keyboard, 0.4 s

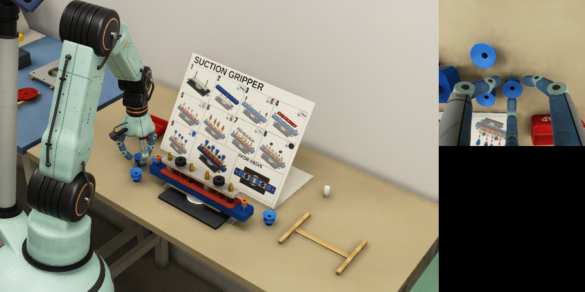R -206 1083 1475, 0 100 -1, -37 1 93, 44, tips 0 -30 147, 26 15 147, -26 15 147. Base. Camera 1966, 1 58 82, 100 -2 0

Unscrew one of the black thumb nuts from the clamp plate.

> d16 r64 s16 e30 x29 thumb 0 8 0 index -7 -4 0 middle 7 -4 0
